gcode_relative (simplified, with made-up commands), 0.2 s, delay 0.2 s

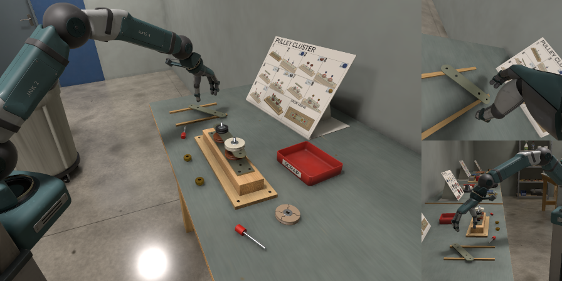R 672 -353 105, 0 0 -100, 86 -52 0, 70, tips 15 4 125, 21 90 125, 5 90 126. Base. Camera -323 -593 505, 84 20 -51, 19 -98 -7

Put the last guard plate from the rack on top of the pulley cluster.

G91 G1 X17.3 Y5.9 Z-16.3 A0.1 B0.0 C1.2 S70.5
